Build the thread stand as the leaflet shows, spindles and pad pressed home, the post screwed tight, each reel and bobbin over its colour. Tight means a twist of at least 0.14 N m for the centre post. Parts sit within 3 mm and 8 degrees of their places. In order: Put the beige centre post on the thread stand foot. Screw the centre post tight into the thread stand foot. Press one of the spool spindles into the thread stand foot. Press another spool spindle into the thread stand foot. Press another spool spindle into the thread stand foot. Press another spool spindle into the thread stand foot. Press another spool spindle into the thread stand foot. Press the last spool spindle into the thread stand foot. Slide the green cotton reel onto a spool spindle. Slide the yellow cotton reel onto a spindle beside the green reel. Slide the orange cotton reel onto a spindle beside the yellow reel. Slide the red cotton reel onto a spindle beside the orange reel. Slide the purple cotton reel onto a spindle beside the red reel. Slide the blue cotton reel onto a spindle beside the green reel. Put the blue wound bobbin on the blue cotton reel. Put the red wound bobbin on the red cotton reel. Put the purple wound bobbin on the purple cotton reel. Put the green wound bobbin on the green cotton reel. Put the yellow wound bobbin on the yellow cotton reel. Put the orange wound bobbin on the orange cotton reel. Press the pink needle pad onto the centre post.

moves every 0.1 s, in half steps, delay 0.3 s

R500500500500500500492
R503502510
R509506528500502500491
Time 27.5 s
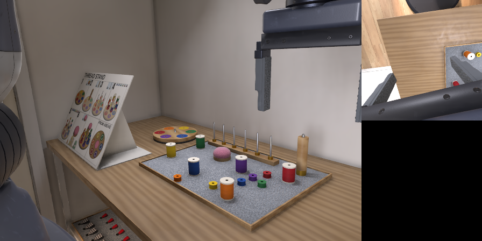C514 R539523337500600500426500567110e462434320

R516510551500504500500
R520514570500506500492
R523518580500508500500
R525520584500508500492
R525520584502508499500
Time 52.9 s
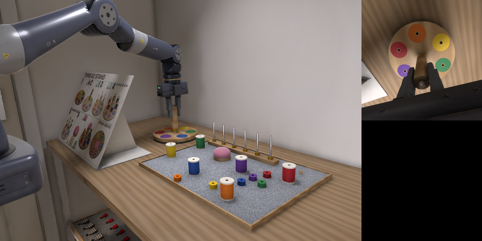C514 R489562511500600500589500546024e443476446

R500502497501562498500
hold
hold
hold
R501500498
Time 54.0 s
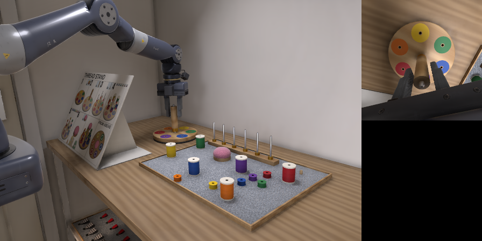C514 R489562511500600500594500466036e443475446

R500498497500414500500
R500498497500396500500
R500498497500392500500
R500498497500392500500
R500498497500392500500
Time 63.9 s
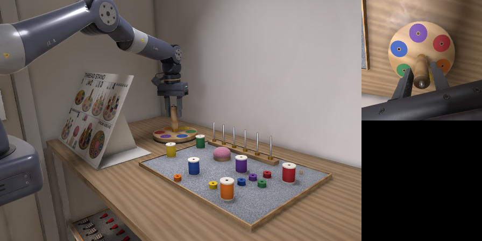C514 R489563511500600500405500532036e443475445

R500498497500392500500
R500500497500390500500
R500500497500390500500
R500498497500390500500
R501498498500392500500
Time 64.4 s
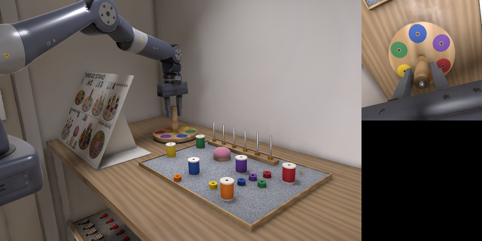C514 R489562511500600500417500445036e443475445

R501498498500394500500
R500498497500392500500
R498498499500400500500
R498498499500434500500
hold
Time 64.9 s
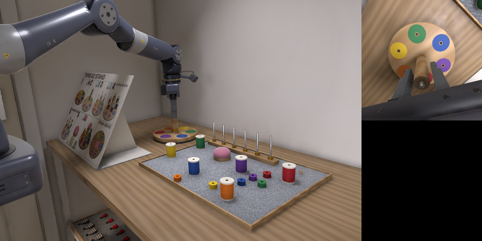C514 R489563511500600500504500400036e443475446

hold
hold
R500498497500500500495
hold
hold
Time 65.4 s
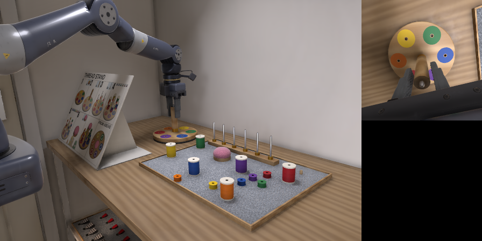C514 R489563511500600500559500419036e443475446

R501498498500500500495
hold
R500498497501500498495
hold
hold
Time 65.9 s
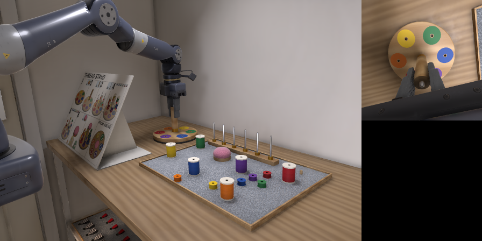C514 R489563511500600499559499419026e443475446

R500500497500500500495
R500502497
R500504497500526500504
R500504497500568500500
R500504497500598500500
R500504497500608500500
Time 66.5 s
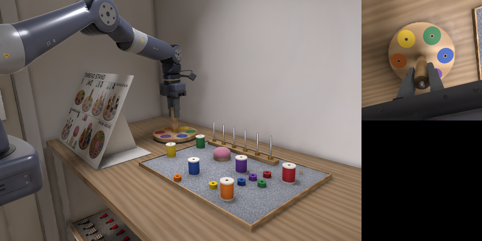C514 R489563511501600500557500418024e443475446

R500504497500610500500
R500504497502612501500
R498504499502610501500
R498504499500610500500
R498504499500610500500
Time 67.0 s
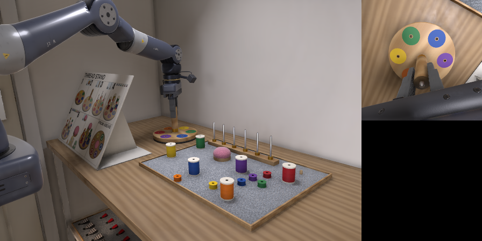C514 R489563511500600500470500404024e443475446

R498504499500610500500
R498504499500608500500
R498504499500610500500
R500504500501610498500
R500504500501610498500
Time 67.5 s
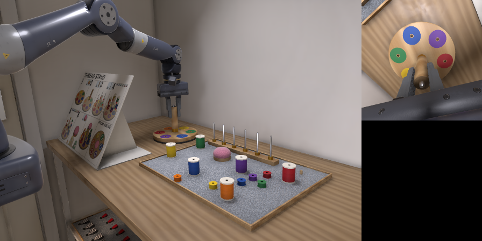C514 R489563511500600500403500475024e443475446

R500504500501610498500
R500504500500608500500
R501504498500608500500
R501504498501610498500
R501504498501610498500
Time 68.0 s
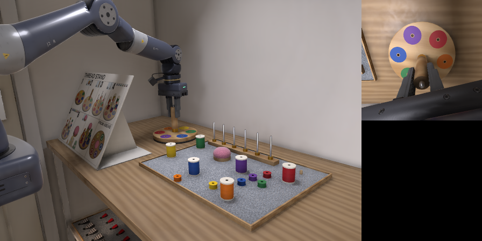C514 R489563511500600500421500562024e443475446

R501504498501610498500
R501504498500610500500
R501504498500610500500
R500502497501610498500
R500502497501612498500
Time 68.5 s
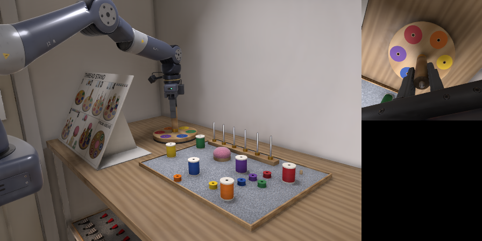C514 R489563511500600500521500598024e443475446

R500502497500610500500
R501502496500610500500
R501502496500610500500
R500502497500610500500
R500502497501584498500
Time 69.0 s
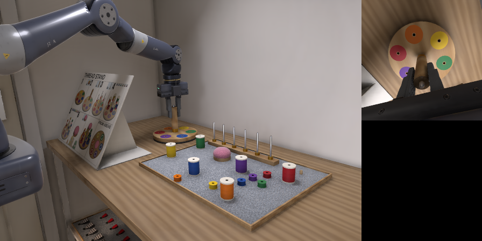C514 R489563511500600500590500543024e443476446

R500502497501542498500
R500502497500512500500
hold
hold
R500500497
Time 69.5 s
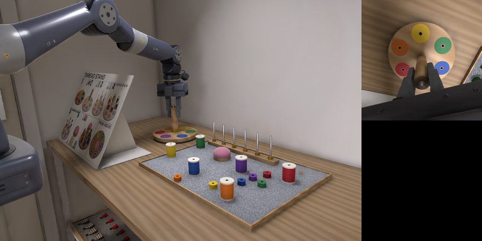C514 R489563511500600500594500466024e443475446

R501498496500500500515
R501496496500500500512
R500496497
hold
R498498499500492500500
R500498497500456500500
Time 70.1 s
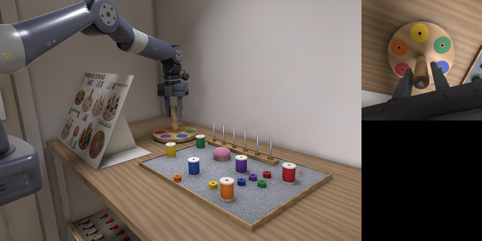C514 R489563511500600500594500466036e443475445

R500498497500414500500
R500498497500394500500
R500498497500392500500
R500498497500392500500
R500498497500392500500
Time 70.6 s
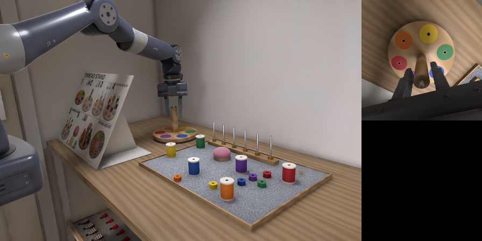C514 R489563511500600500600500498036e443475446

R500498497500392500500
R498498499500392500500
R498498499500390500500
R501498498500390500500
R501498498500392500500
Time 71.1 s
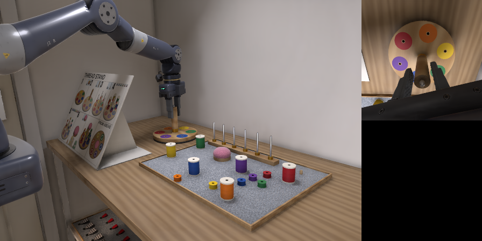C514 R489563511501600500546500589036e443475445

R500498497500392500500
R500498497500392500500
R500498497500392500500
R500500497500392500500
R498500499500390500500
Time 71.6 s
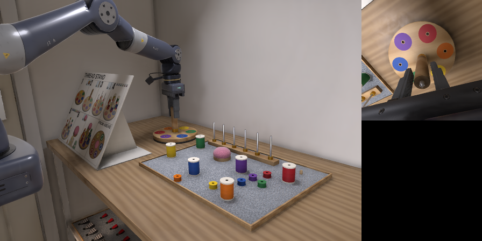C514 R489563511501600500449500586036e443474445

R500498500500392500500
R500498497498392499500
R500498497498392499500
R500498497500390500500
R500498497500392500500
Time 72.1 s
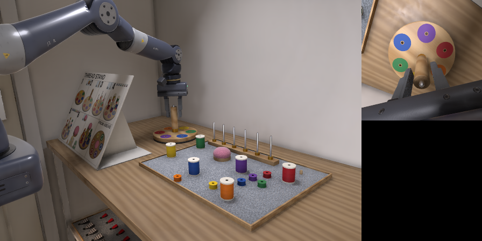C514 R489563511500600500400500502036e443475445

R500498497500390500500
R498498499500390500500
R500498497500392500500
R500498497500392500500
R501498498500392500500
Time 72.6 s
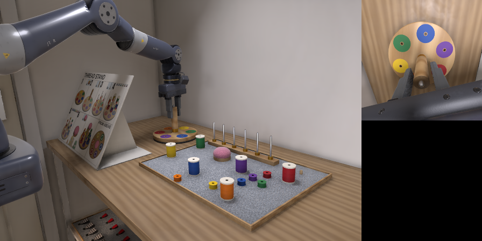C514 R489563511500600500438500422036e443475445

R501500498500392500500
R500500497500398500500
R500498497500436500500
R498496499500478500500
hold
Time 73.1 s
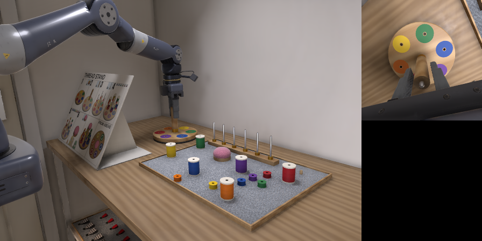C514 R489563511500600500533500406036e443475446

hold
R500498497500500500495
hold
hold
R500500497501502498495
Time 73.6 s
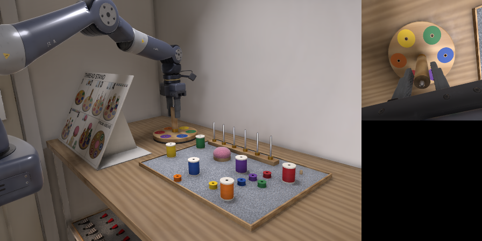C514 R489563511500600500559500419036e443475446

hold
R500498497500500500495
hold
hold
R501498498500500500495
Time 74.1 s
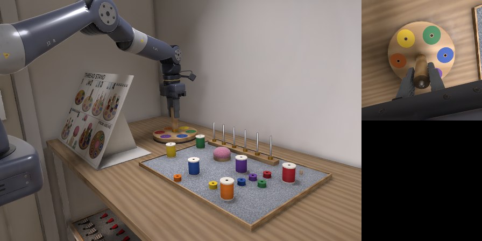C514 R489563511501600500558500419025e443475446

R501500498
R501504498500508500500
R501506498500544500500
R501506498500586500504
R501504498500606500500
R501504498500610500500
R501504498500608500500
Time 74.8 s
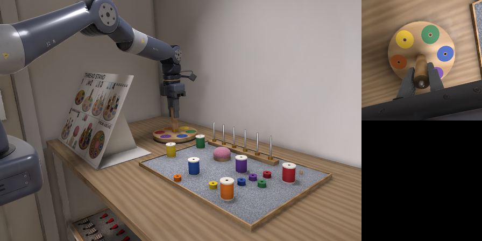C514 R489563511500600500547500412024e443475446

R501504498500610500500
R502504497501612498500
R501504496501610498500
R501504496500610500500
R501504496500610500500
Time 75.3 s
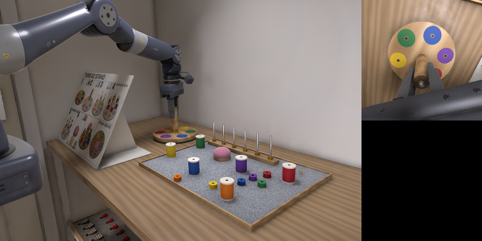C514 R489563511500600500461500408024e443476446

R501504496500612500500
R501504496500610500500
R501504496500610500500
R500504497500610500500
R500504497501612498500
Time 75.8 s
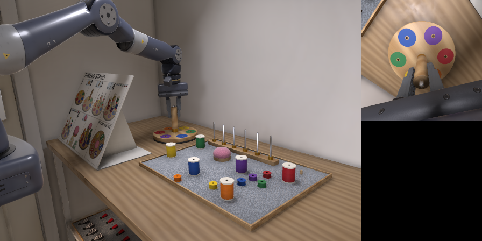C514 R489563511500600500400500495024e443476446

R500504497501610498500
R500504497500610500500
R500504497500610500500
R498504496500610500500
R498504496500612500500
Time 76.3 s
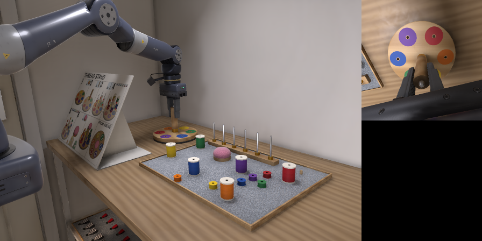C514 R489563511500600500443500582024e443476446

R498504496500610500500
R500504497500612500500
R500504497500610500500
R498502499501610498500
R498502499501610498500
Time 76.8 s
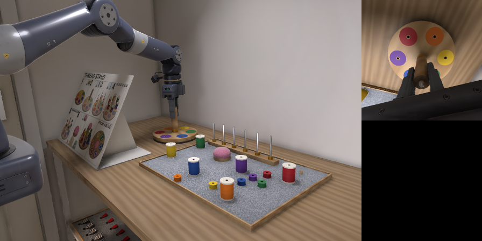C514 R489563511500600500530500595024e443476446

R498502499500610500500
R498502499500610500500
R498502499501604498500
R500502497501566498500
R500502497500524500500
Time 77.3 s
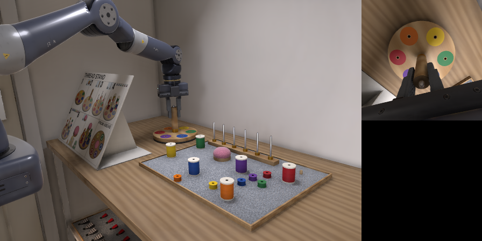C514 R489563511500600500599500515024e443476446

hold
hold
R501500498
R501498498500500500515
R501498498500500500512
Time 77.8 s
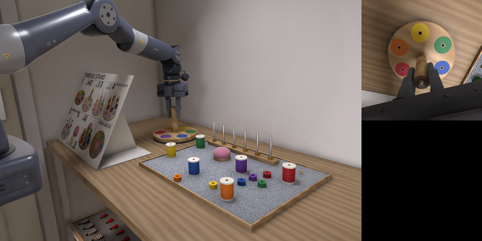C514 R489563511500600500594500466024e443475446

R500498497
hold
R498498499501492498500
R498498499500456500500
R500498497500414500500
R500498497500396500500
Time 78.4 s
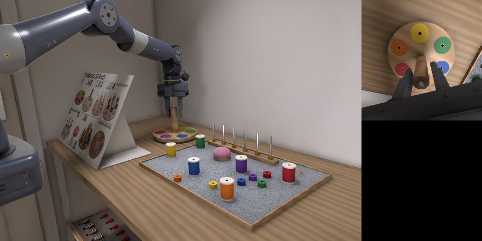C514 R489563511500600500594500466036e444475446

R500498497500390500500
R500498497500392500500
R500498497500392500500
R500498497500392500500
R498498499500392500500
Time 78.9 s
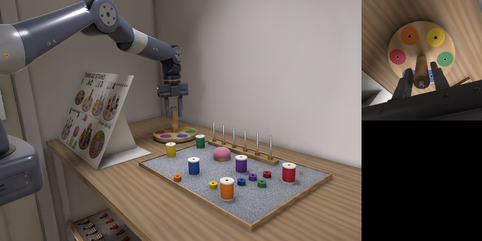C514 R489563511500600500593500537036e443475446

R500498500500390500500
R501498498500390500500
R500498497500392500500
R498498496500392500500
R500498497500392500500
